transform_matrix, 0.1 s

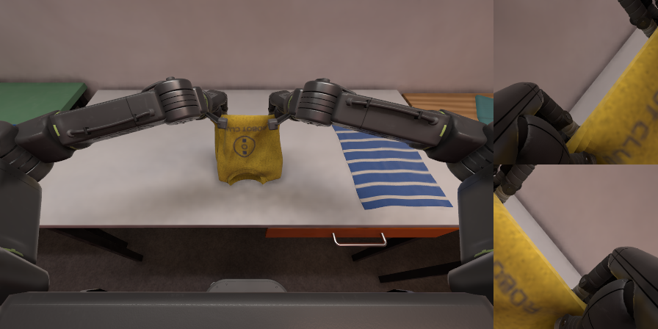R 549 -74 1021, 25 8 -97, 92 30 26, 3, tips 13 25 105, 19 41 105, 2 40 106, -11 39 102, -24 40 92. L 552 69 1020, 24 -9 -97, -91 32 -26, 3, tips 13 -24 104, 18 -40 105, 2 -39 106, -11 -39 103, -24 -40 92. Base. Head 0 54. Camera 127 0 1389, 58 0 -82, 0 -100 0
right matrix: -0.314 0.916 0.250 0.549 0.949 0.304 0.080 -0.074 -0.003 0.262 -0.965 1.021; gripper: 0.003; thumb: 0.013 0.025 0.105; index: 0.019 0.041 0.105; middle: 0.002 0.040 0.106; ring: -0.011 0.039 0.102; little: -0.024 0.040 0.092
left matrix: -0.335 -0.910 0.242 0.552 -0.942 0.324 -0.085 0.069 -0.001 -0.257 -0.966 1.020; gripper: 0.003; thumb: 0.013 -0.024 0.104; index: 0.018 -0.040 0.105; middle: 0.002 -0.039 0.106; ring: -0.011 -0.039 0.103; little: -0.024 -0.040 0.092
base: 0.000 0.000 0.000
head: 0.002 0.950

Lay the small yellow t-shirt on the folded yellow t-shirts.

right matrix: -0.314 0.925 0.214 0.565 0.949 0.306 0.072 -0.074 0.001 0.226 -0.974 1.011; gripper: 0.000; thumb: 0.016 0.054 0.092; index: 0.015 0.024 0.097; middle: 0.004 0.030 0.101; ring: -0.011 0.038 0.102; little: -0.023 0.041 0.092
left matrix: -0.336 -0.919 0.207 0.567 -0.942 0.329 -0.068 0.069 -0.006 -0.218 -0.976 1.010; gripper: 0.000; thumb: 0.015 -0.051 0.094; index: 0.015 -0.024 0.097; middle: 0.004 -0.032 0.101; ring: -0.011 -0.038 0.102; little: -0.023 -0.041 0.092
